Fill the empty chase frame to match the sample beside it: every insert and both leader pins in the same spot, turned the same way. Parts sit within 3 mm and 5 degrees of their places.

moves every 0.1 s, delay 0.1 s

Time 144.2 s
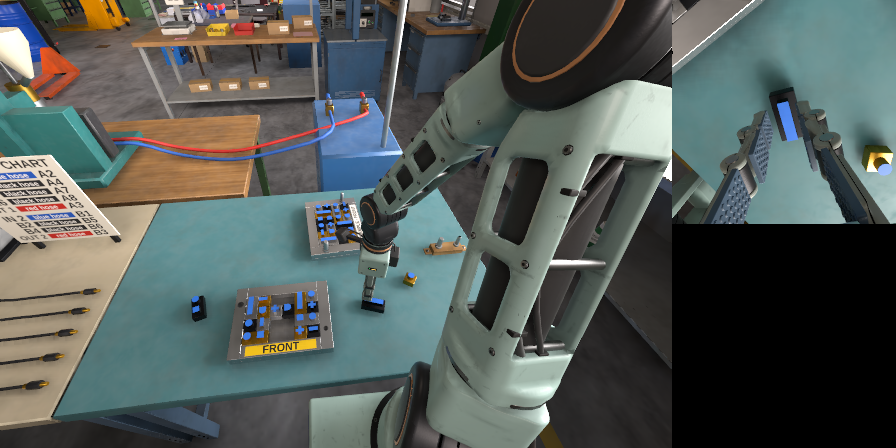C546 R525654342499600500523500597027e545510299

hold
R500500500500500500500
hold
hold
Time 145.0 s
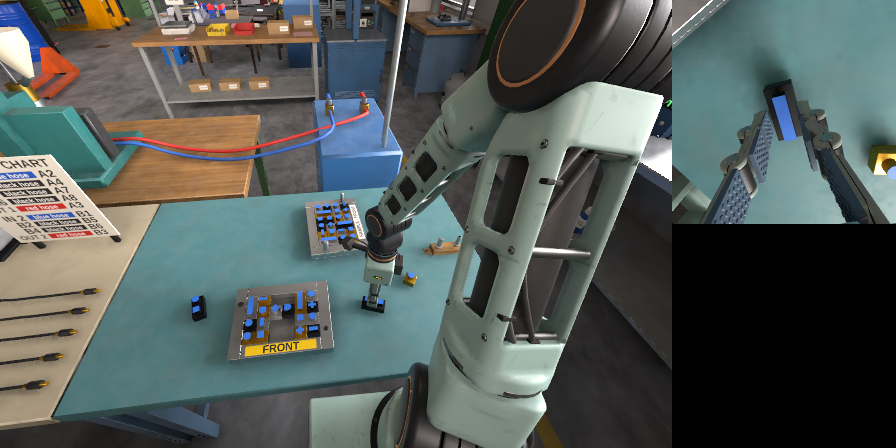C546 R529661340500600500523500597027e546513304

R501508499
hold
hold
hold
R500500500500500500473
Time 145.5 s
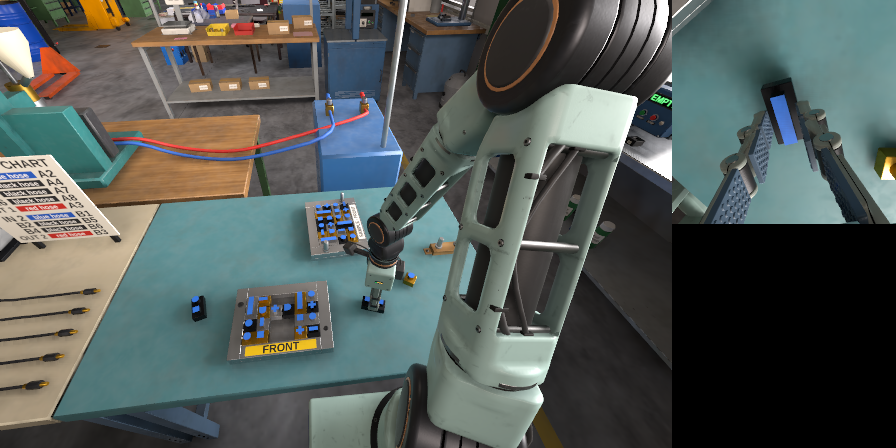C546 R529664340500600500523500597027e546514307

hold
hold
hold
hold
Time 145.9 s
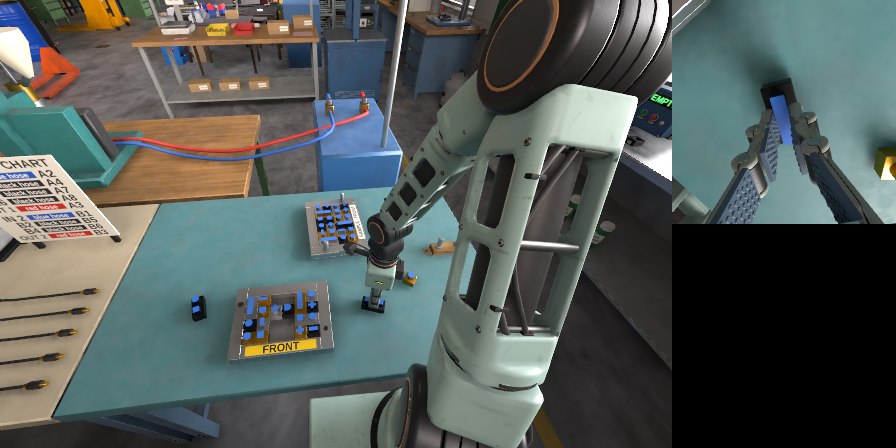C546 R529664340500600500523500597013e546514307

hold
R500490501
R500472501
R500469500
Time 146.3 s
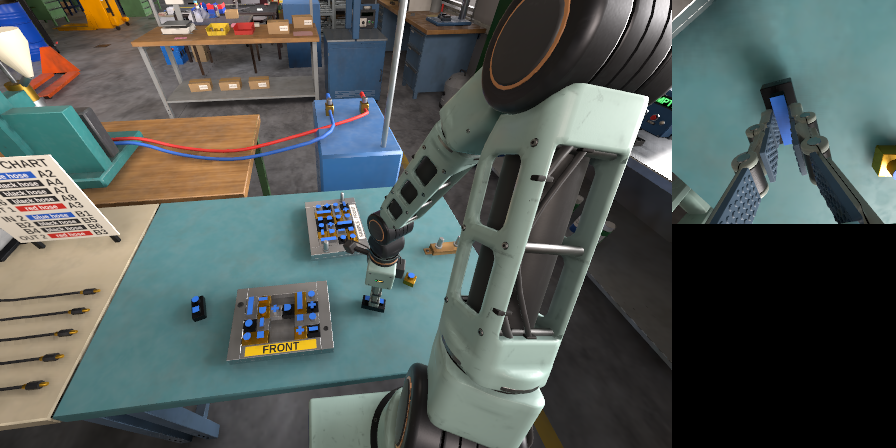C546 R529661340500600500524500597012e546514306

R500482499
hold
R500499501
hold
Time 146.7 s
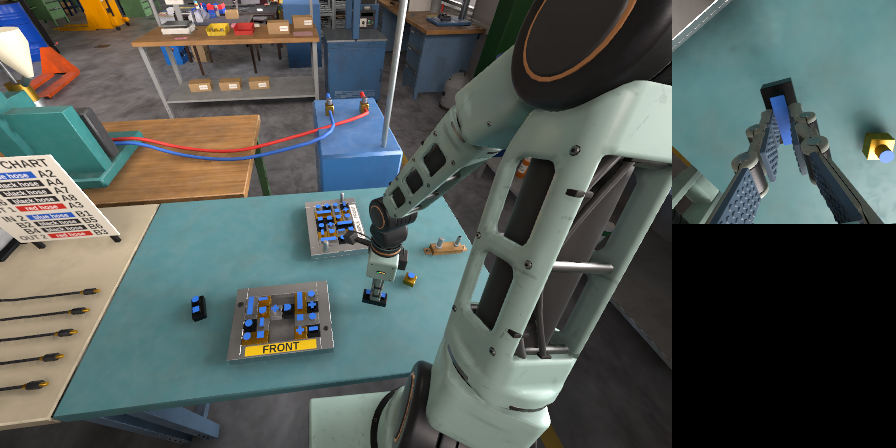C546 R529655340500600500523500597012e547510298

R491496497500505500500
R476492492500513500500
R460488488500521499500
R449487485500528499500
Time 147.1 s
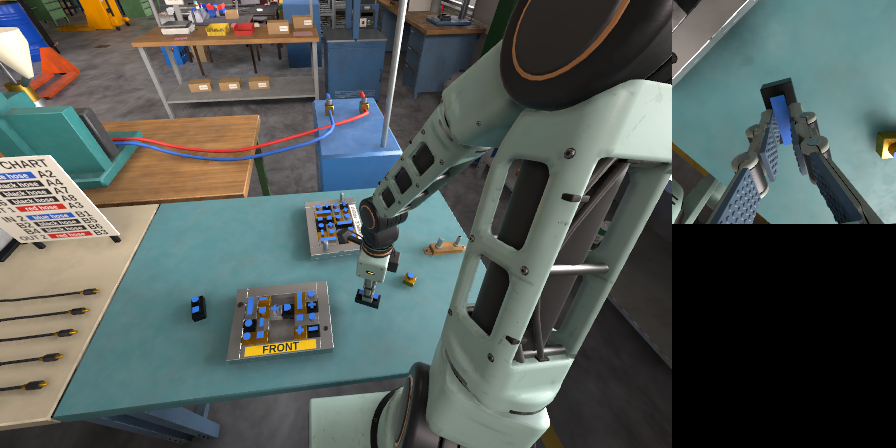C546 R522652338500600500536500593012e544509296

R443487483500531500500
R442488482500532500500
R440489482500533500500
R439492482500533501500
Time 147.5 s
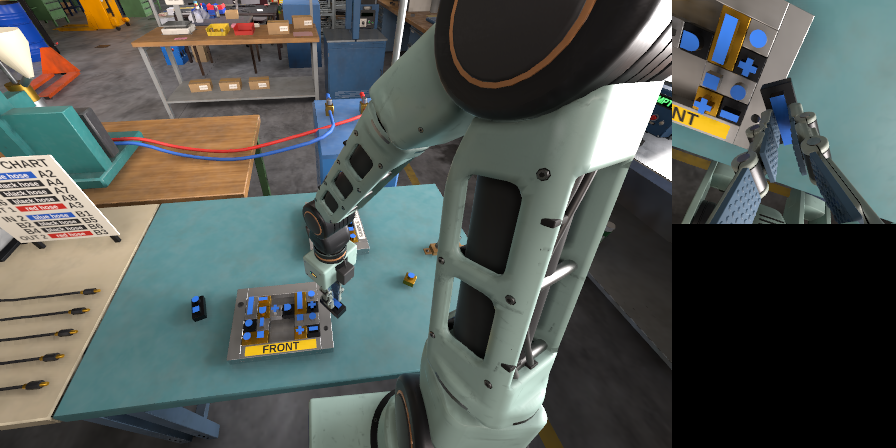C546 R498647331501600500574499567012e531506291

R440495482500533501500
R444498483500531501500
R451502486501527501500
R465506490501519501500
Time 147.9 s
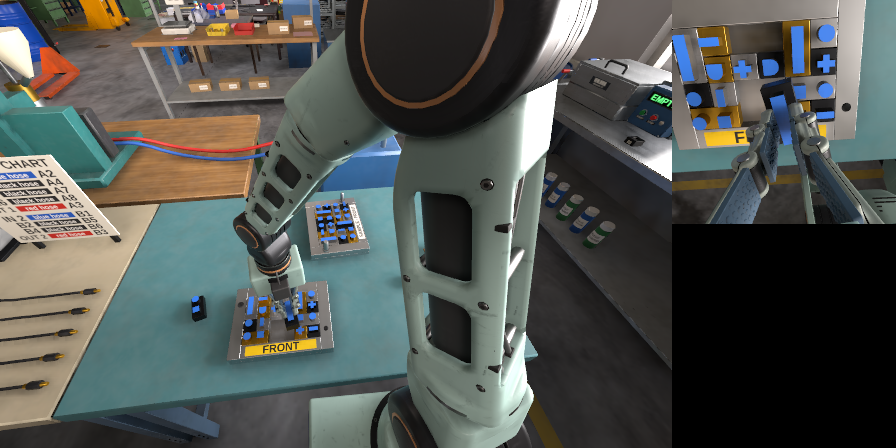C546 R473646323501600500596499526012e520508291

R478509494500512501500
R492510498
R499508500
R501504500
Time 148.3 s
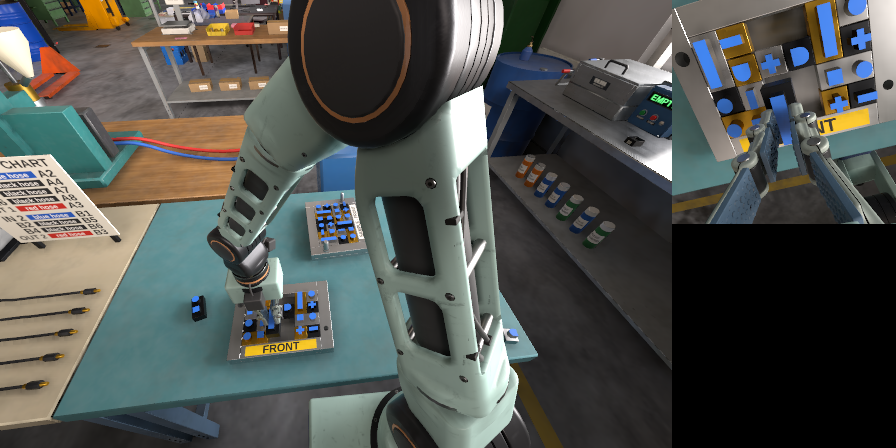C546 R465650321500600500599500512012e512511294

R500501500
hold
hold
hold
R501506500500501500500
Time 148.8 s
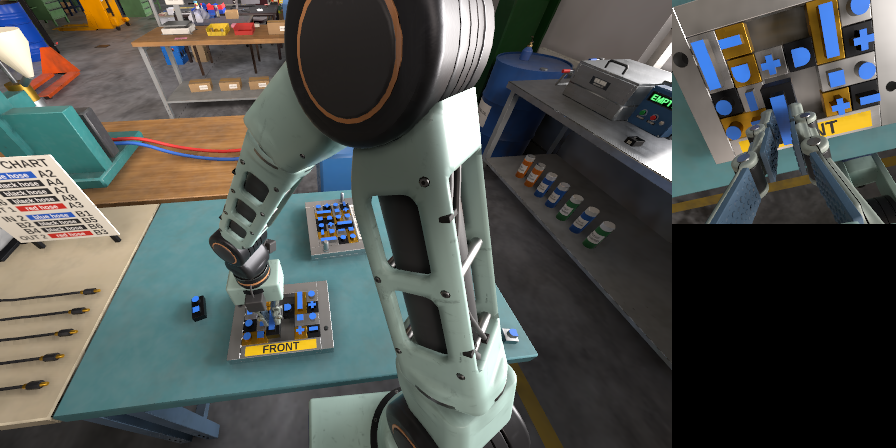C546 R465651321500600500599500512012e511511295

R500513500e495507511
R500514500
R500511500
R499510499
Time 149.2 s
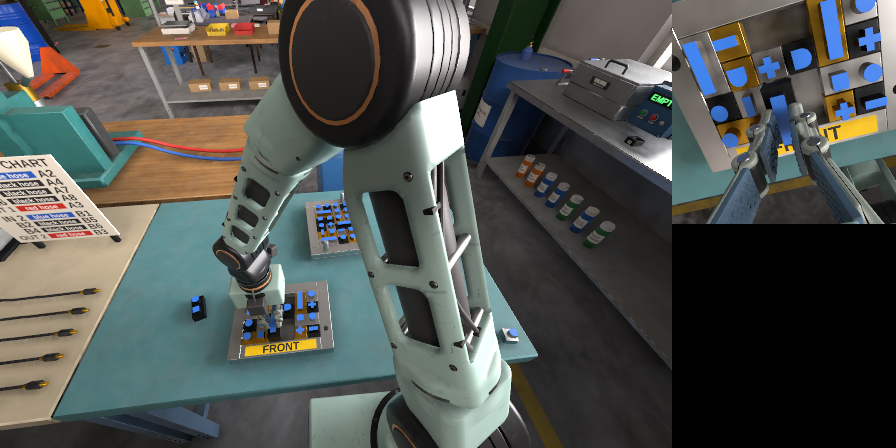C546 R465656321500600500599500511012e509513299

R499510499
R499509499
R499506499
hold
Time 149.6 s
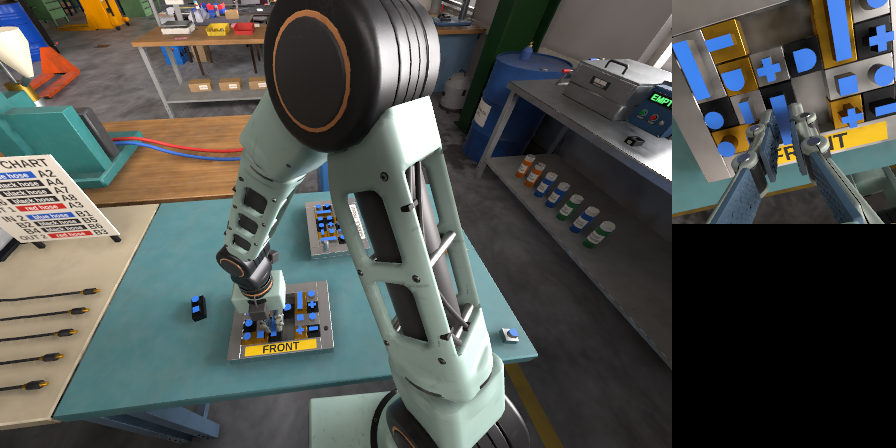C546 R464660320500600500599500511012e506516301

hold
R500502500500500500514
R500502500500500500508
hold
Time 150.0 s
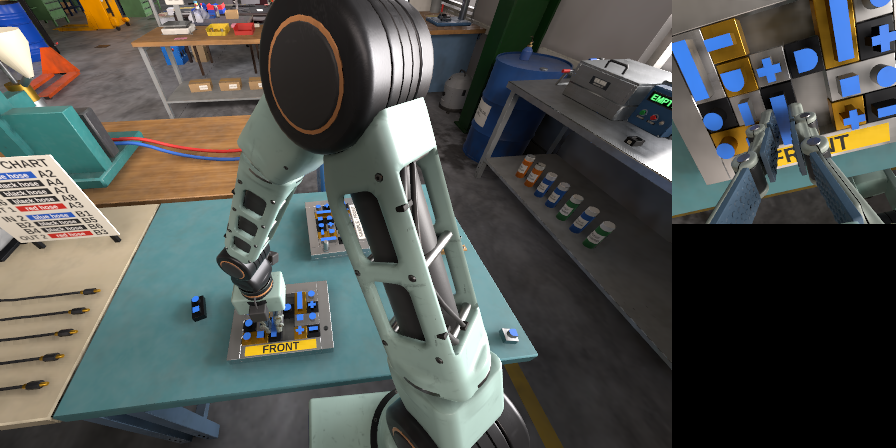C546 R464661321500600500599500511012e505516301

hold
R500494500
R500483500
R493478502500499500500
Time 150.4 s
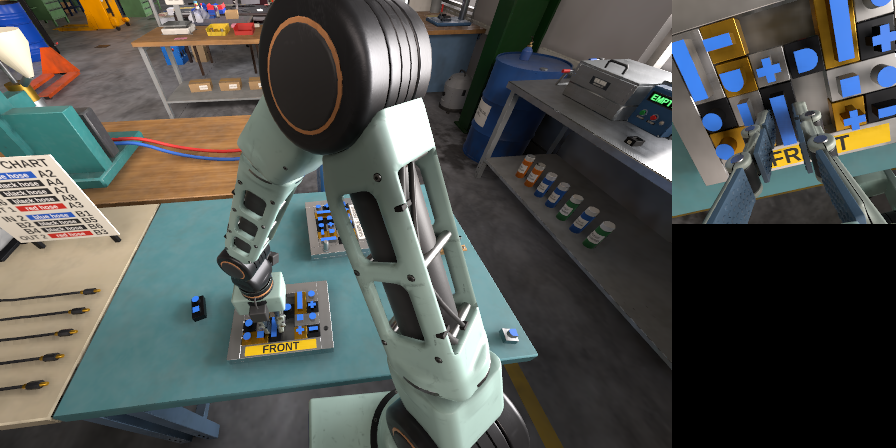C546 R464661320500600500599500511021e506516301

R480481506500497500500
R466486510500495500500
R454490513500493500500
R447493515500493500500
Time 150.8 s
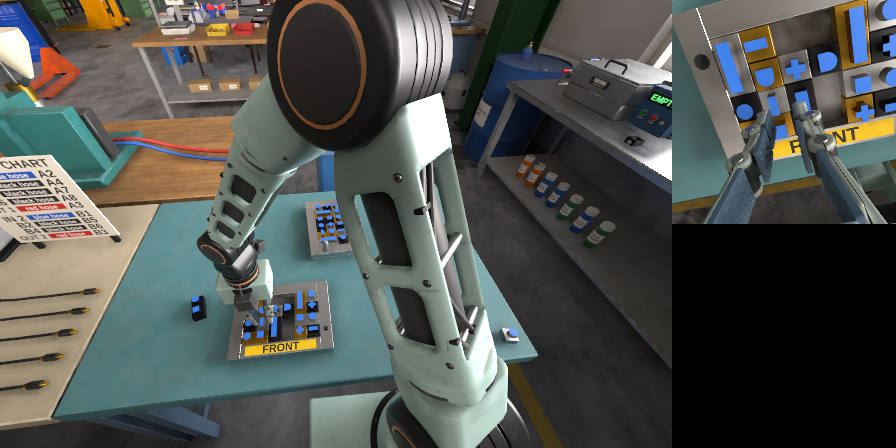C546 R456652323500600500599500515021e507514299

R445496517500492500500
R445498517500492500500
R446500516500492500500
R448502515500492501500
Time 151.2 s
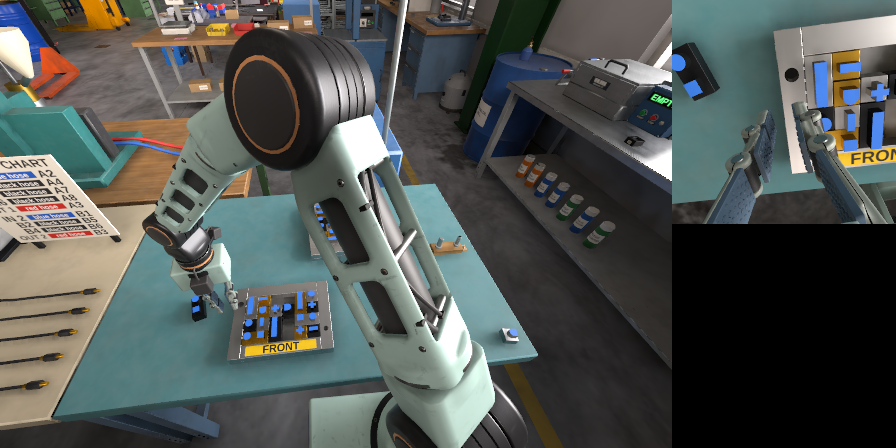C546 R433650330501600500596500527021e495524306

R450505515501493501500
R460508512501494501500
R470510509501495501500
R483511506
